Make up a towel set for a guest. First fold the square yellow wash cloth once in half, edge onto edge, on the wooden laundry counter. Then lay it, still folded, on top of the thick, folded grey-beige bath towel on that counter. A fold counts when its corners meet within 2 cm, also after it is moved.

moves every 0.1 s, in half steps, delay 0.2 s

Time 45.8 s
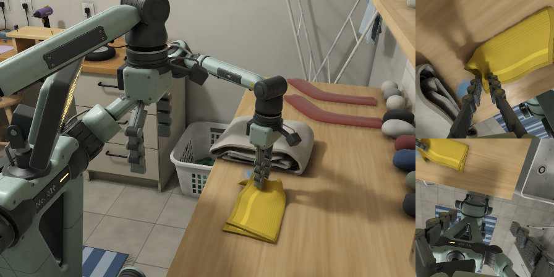C528 R477591406500600500477500403116e414560357 L536647472500600500445500417016e480590536

L500498500500500500493
L500498500500500500495
L500496500500500500495
L500492500500500500495
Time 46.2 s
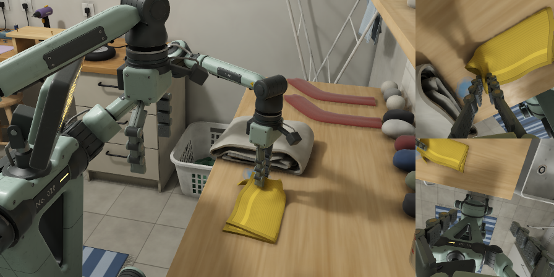C528 R477591406500600500477500403116e414560357 L536647472500600500445500417011e480590536

L500488500
L500488500
L500488500
L500492500
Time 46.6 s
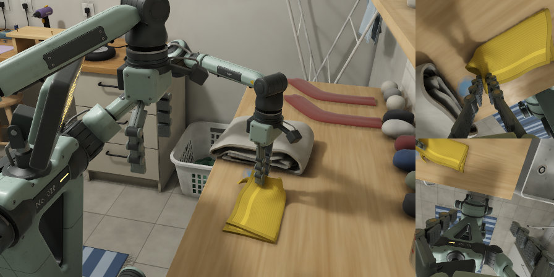C528 R477591406500600500477500403116e414560357 L536646472500600500445500416010e480590536

hold
hold
hold
L500500500497500500500
hold
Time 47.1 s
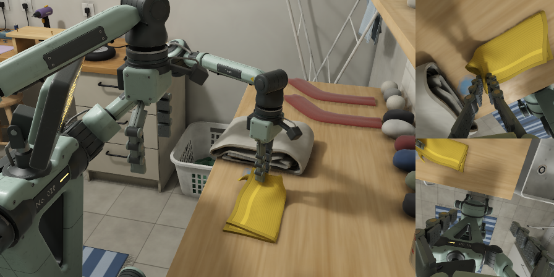C528 R477591406500600500477500403116e414560357 L536643472500600500445500417010e480589535

hold
L499504499517500489500e494478480
L497510497535500479500
L497508494540500475500
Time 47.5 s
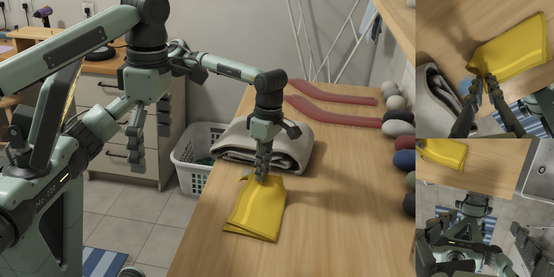C528 R477591406500600500477500403116e414560357 L537644473501600501445501416010e480589536

L499508496540500475500
L499510499540500475500
L497508497540500475500
L499506496537500475500e493470434
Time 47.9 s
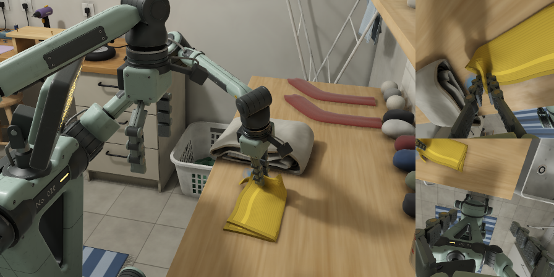C528 R477591406500600500477500403116e414560357 L536646472519593530449536422009e478582526

L499504499534500477531
L503498503524500484500
L504490507513500493500
L506486511506500497500
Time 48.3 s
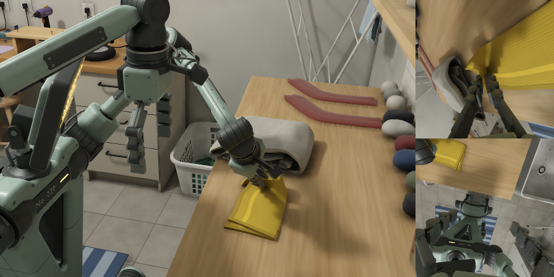C528 R477591406500600500477500403116e414560357 L535647471535577553458564436009e477576512

L507486513501500499540
L511486514500500500540
L511488517500500500539
L510490516
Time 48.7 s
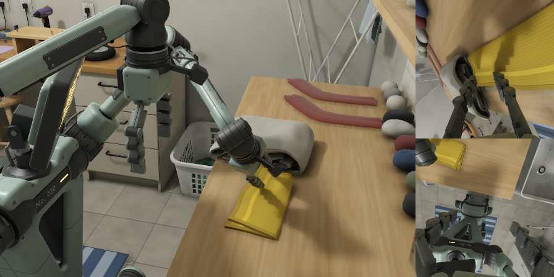C528 R477591406500600500477500403116e414560357 L537644474537574556459567438048e477575511

L507490513
L504490507
L500488500
L493478487
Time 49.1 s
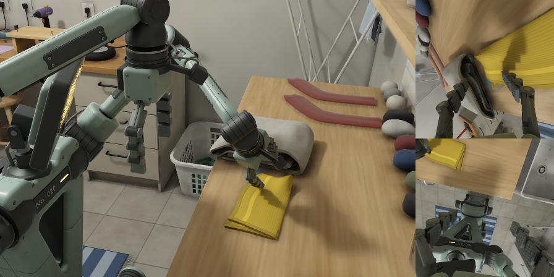C528 R477591406500600500477500403116e414560357 L539642477537574556459567438080e476575514

L487468479
L486470477
L490478484
L494488492
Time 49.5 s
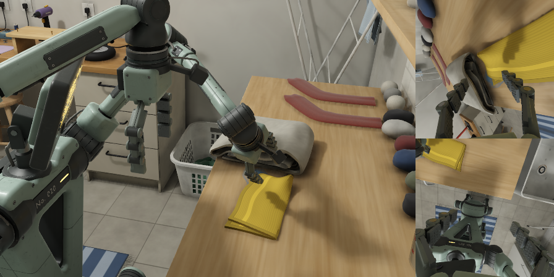C528 R477591406500600500477500403116e414560357 L537636474537574556459567438080e475573512

hold
hold
hold
R528534511500500500460 L496504513487496507460
R555570521500500500460e542508508 L492506525472492514460
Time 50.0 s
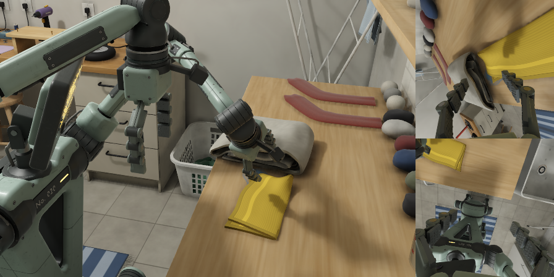C528 R477591406500600500477500403116e414560357 L536634472537574556459567438080e474572511

R569584527499500501460e550510513 L493510533466492517460
R566580527500500500500e552512516 L490508530469492517500
R564578527501500499460e552516518 L489508528469492517500
R564578530501500499460e554518523 L489512528469490517460
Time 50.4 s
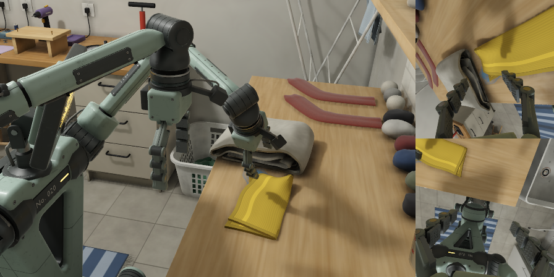C528 R487603410499600500477499403114e422562359 L535635477528586544457552426080e473575522

R561570541501500499460e555518532 L490518530469490517460
R555560552500500497460 L489522528469492517460
R552552564500500497460 L489524528470492516460
R551548568501500499460 L490524527473492516500
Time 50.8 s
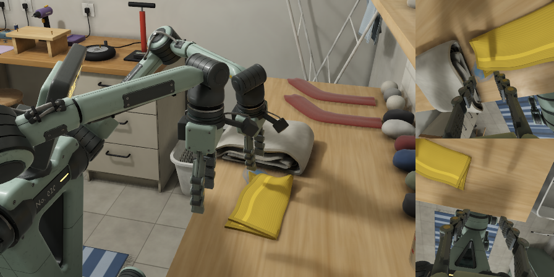C528 R501620417499600500477500403064e434566365 L532638483514596523458527413040e472581536

R551548568500500500465e551522562 L494520520479494513500e492526537
R551548568e548524568 L496512513486496508500
R548548568 L496504507493498504500
R545546565
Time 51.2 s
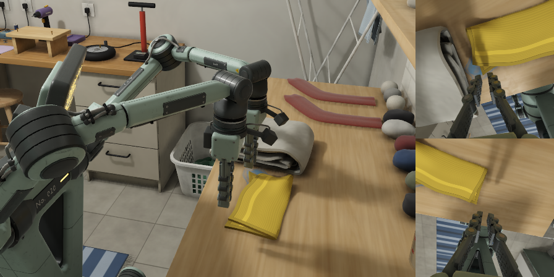C528 R512632431499600500477500403006e447571378 L530643488502600503461503408009e470589548

R537536551
R525522534
R513508518 L500500500
hold
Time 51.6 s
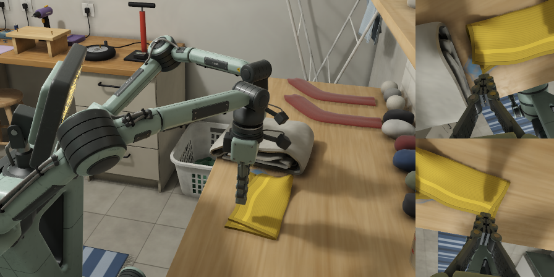C528 R522642445499600499477499403000e457579391 L530644489500600500462499408000e470590549

R500500500
hold
R500502500 L500502500
R500514500501500499500 L503518500
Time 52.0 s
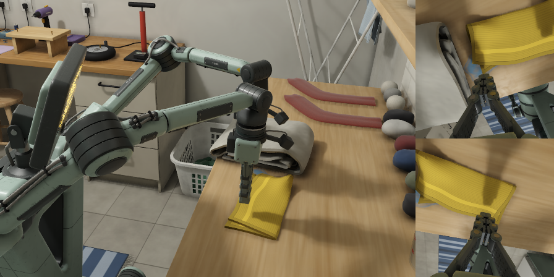C528 R523643447499600500477500403000e458580393 L530644489500600500462500408000e470590549

R500522500 L504528501
R501518499 L504520501
R501510499 L500510500
R499506499 L499506499
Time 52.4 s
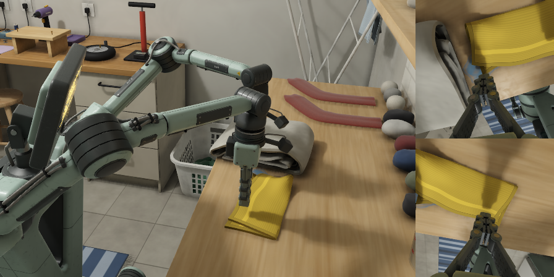C528 R523646447500600501477501403000e459580392 L530647490500600500462500408000e471592550

R500508500 L500506500
R500508500
R500508500 L500502500
R500506500 L500502500
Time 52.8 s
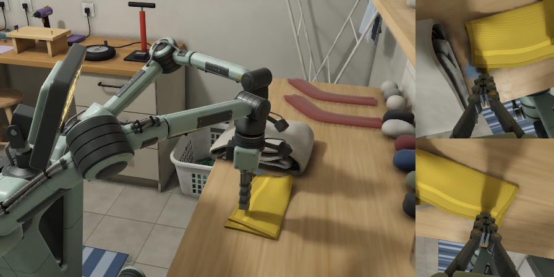C528 R524648447500600500477500403000e459581391 L530649490500600500462500408000e471592550

R500504500
R497504494 L500502500
R494504489
R494504486 L500502500
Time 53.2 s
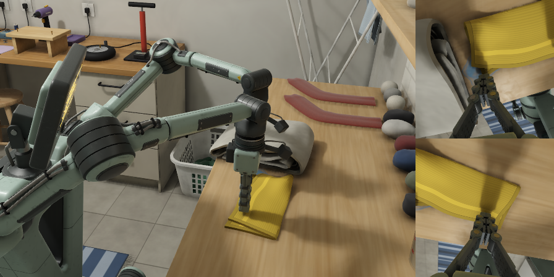C528 R524649447500600500477500403000e459581391 L531649490500600500462500408000e471592550

R494504486
R496504487 L500502500
R496504487 L500502500
R494502486
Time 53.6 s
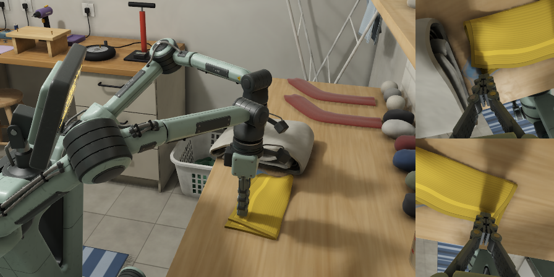C528 R522650444500600501477501403000e459581388 L530650490500600500462500408000e471593550

R494500486 L500502500
R497500492
hold
hold
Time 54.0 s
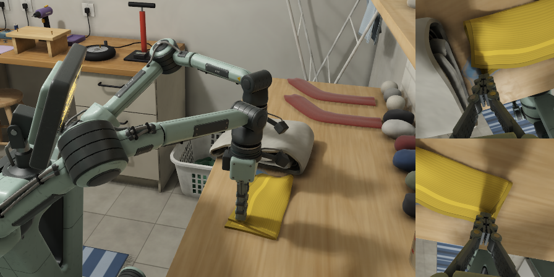C528 R521650442500600501477501403000e458580385 L530650490500600500462500408000e471593550

hold
R500504500499502499500 L500508500
R500506500 L500514500501500499500e506514506
R500506500 L500514500e507520507
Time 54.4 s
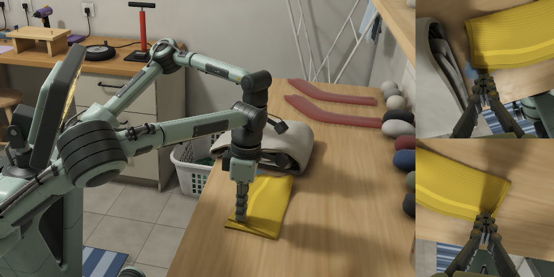C528 R521651441500600500477500403000e458580385 L530650490500600500462500408000e471593550

R500506500 L500512500e506516506
hold
hold
hold
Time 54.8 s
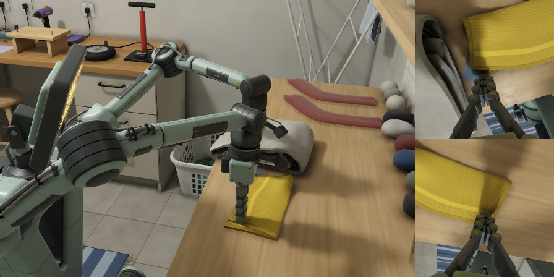C528 R521652441501600500476500403000e458580385 L530653490501600500462501408000e472596552

R499502496
R497502492 L500504500
R494502489
R496500487
R496500487
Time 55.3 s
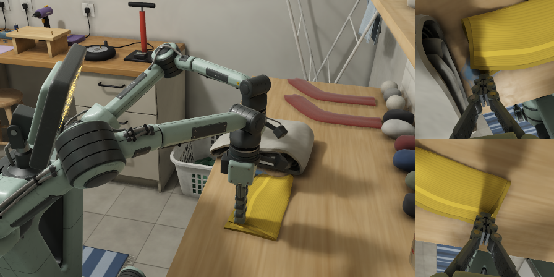C528 R521652440501600500476500403000e457580384 L530653490501600500462501408000e472596552

R494502486
R496502487 L500504503
R497502489
R497502492
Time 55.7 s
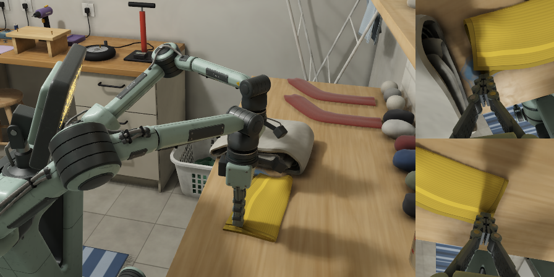C528 R519652437501600500476500403000e456579381 L530653490501600500462501408000e472596552

L500504500
hold
hold
R503488503499498501500
R504478507
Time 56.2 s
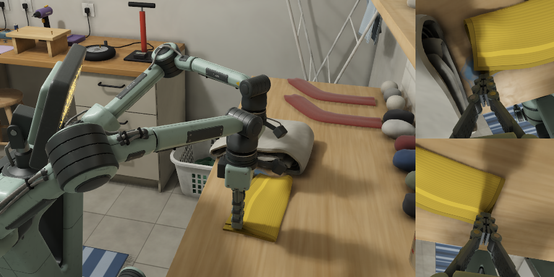C528 R519652436501600500476500403000e456579380 L530653490501600500462500408000e472596552

R510480527500500503500e507500533
R517488545
R518502549
R517512540
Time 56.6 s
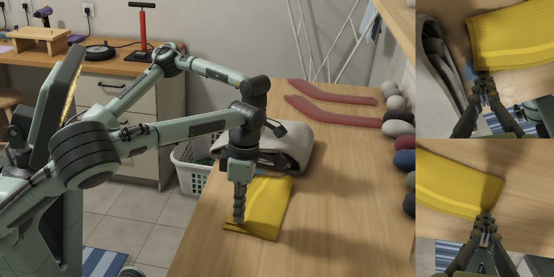C528 R520648438500600500477500403000e456579383 L530653490501600500462501408000e472596552

R511518523
R504518507
R500512497
R499506493
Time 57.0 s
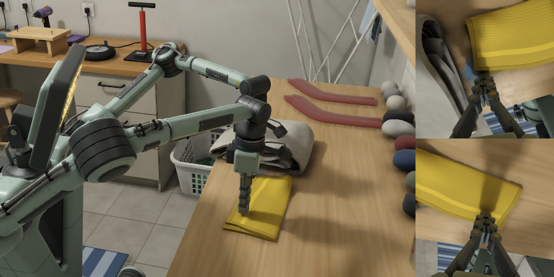C528 R523650447499600499477499403000e460582391 L530653490501600500462501408000e472596552

R497502489
R494500486
R493502484
R493500484
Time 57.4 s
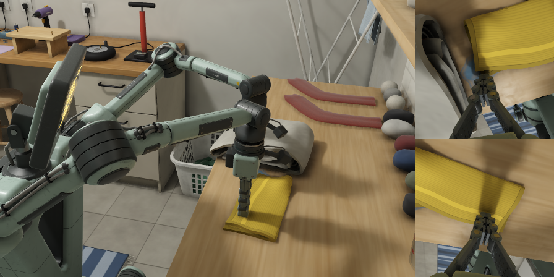C528 R523652446499600500477500403000e460582389 L530653490501600500462501408000e472596552

R496500484
R494502486
R496502487
R497502492e492492497
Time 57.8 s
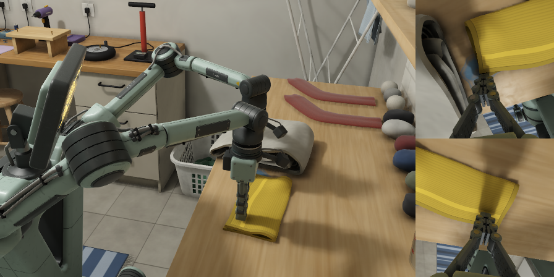C528 R522651442499600500477500403000e459581386 L530653490501600500462501408000e472596552

R499502496e494494503
hold
hold
hold
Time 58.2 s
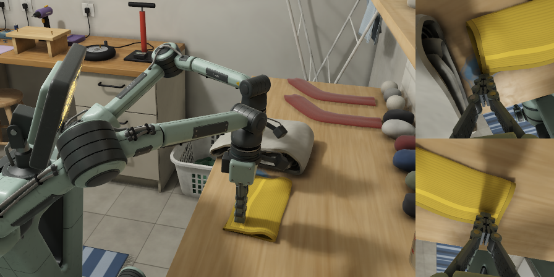C528 R521652440500600500477500403000e458580385 L530653490501600500462501408000e472596552

L499486501
L500466500500498503500
L513458490
L527462479
L541472470
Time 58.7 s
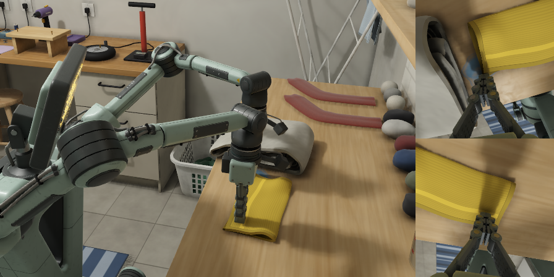C528 R521652440499600500477500403000e458580385 L530649490500600500462500407000e472595551

L552482462
L557492458
L555500459
L544502467
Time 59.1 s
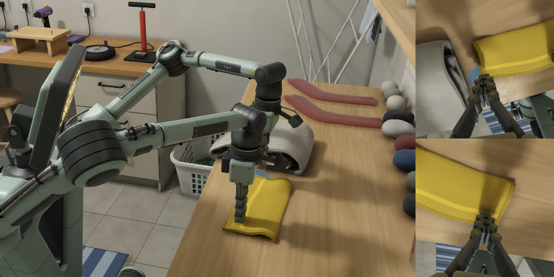C528 R521651440499600500477499403000e458580385 L539643483499600500462500407000e478592541

L528504477
L513502490
hold
L501500501
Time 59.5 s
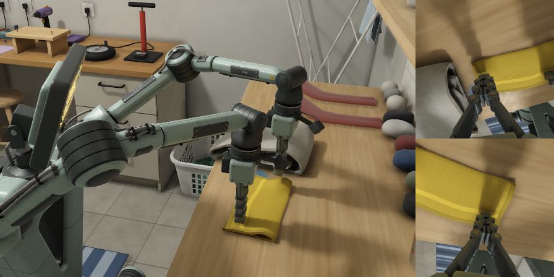C528 R521652440499600500477499403000e458580385 L548643476499600500462500407000e484592530

hold
L500502500
L503514500e499500501
L507526501499500499500e501502501
L504526501e500506506
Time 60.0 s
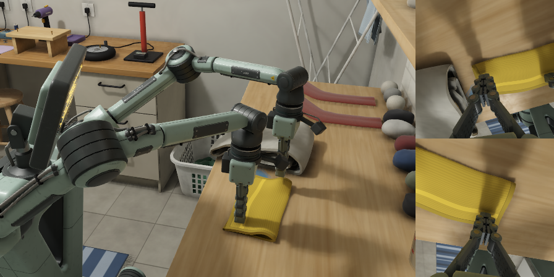C528 R521652440499600500477500403000e458580385 L549643476499600500462500407000e484592530

L497520503
L494516503
L492512503
L487508504
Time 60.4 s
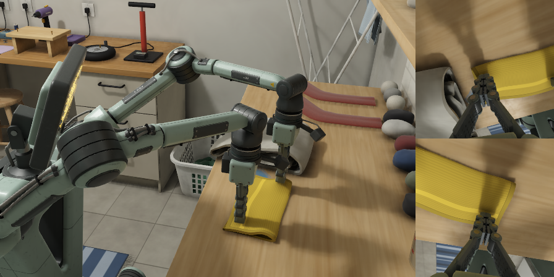C528 R521652440499600500477500403000e458580385 L549648476500600500462500407000e484593531

L487502504
L489492503
R501496499 L489480500500502500540
R500474497 L484470499500502500540
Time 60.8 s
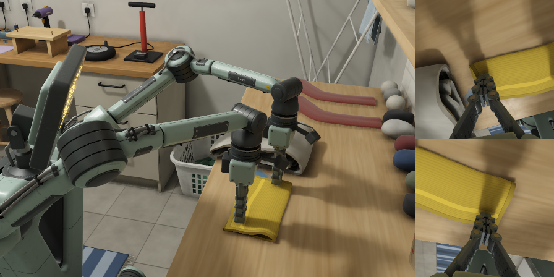C528 R521651440499600500477500403000e458580385 L547650477500600500462500407000e483593534

R496452496500500497540 L479464499500500500540
R484440484500500497540 L469468500500500500540
R469442469501500499540 L462476501500500500540
R453444451500500500540e452462449 L469484500500500500540
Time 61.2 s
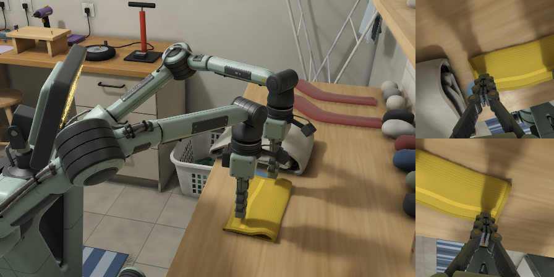C528 R521646440500600500477500403000e456578384 L543644477501600500462500408000e481591535

R442446436500500500540e441460441 L479488499501500501540
R436446431500500500540e435466435 L489494500501500501540
R435446429500500503540e435476435 L497500500500500500531
R435446429500500503540e435482438 L500500500
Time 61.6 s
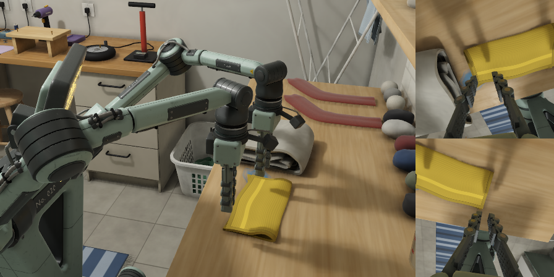C528 R513635431501600500477500403016e446571374 L537640477501600500462500408037e478589538

R438446429499500501529e435486441
R439444428e436490445
R441442429e438496449
R441444429e439500453
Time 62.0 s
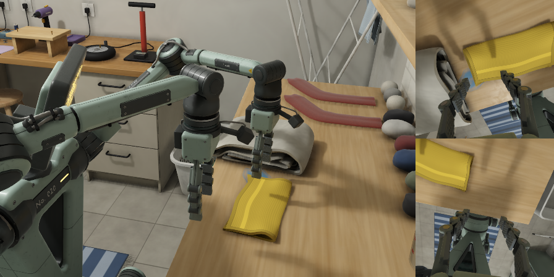C528 R497621414501600500477501403079e431566359 L536640477501600500462500408075e478589538

R443446435e443502458
R456458448e458504469
R470472465e473504482
R486486483e487502493
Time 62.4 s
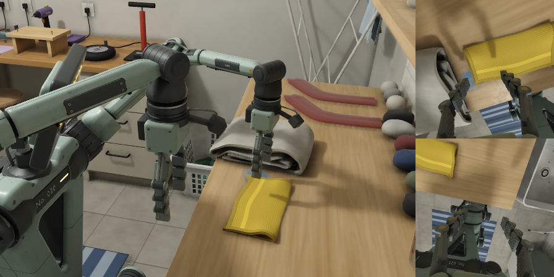C528 R484609398502600500477501403080e416566348 L536640477501600500462500408075e478589538

hold
hold
hold
L500514503499498501503
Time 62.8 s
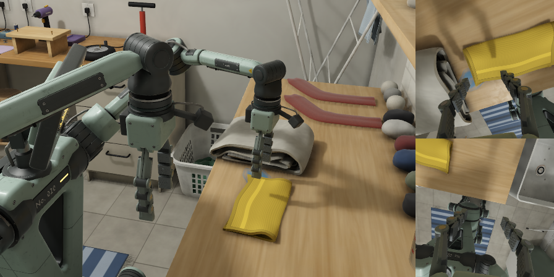C528 R479605394501600500477500403080e413567345 L536640477501600500462500408075e478589538

L501540507497494503500
R500500500 L504552507497492503500
L504548507499492501500
L501534504
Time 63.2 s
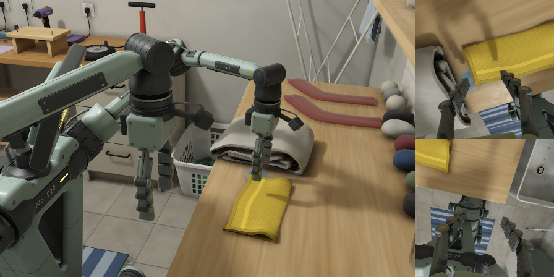C528 R480605394501600500477500403080e413566346 L536644478500600499464499407075e478591540

R500500500 L500522500
L501512499
L500510500
L499508499500500500489
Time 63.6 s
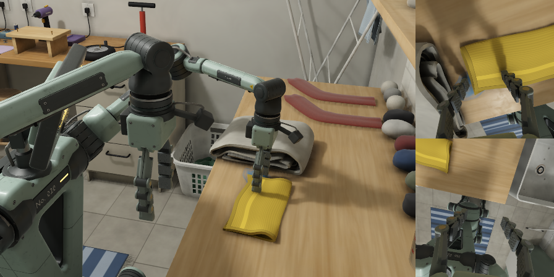C528 R480605394501600500477500403080e413566346 L537652479499600498467498406078e479594542

L497506494
L496504490500500500477
L496504490
L496508490501500501490
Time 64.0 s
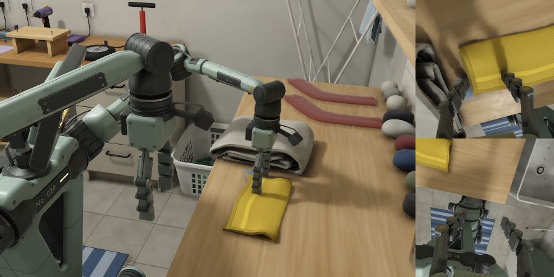C528 R480605394501600500477500403080e413566346 L537653478499600498467498406076e479595542

L497512492501500501490
L497512492503500500490
L496512490503500500490
L497510489
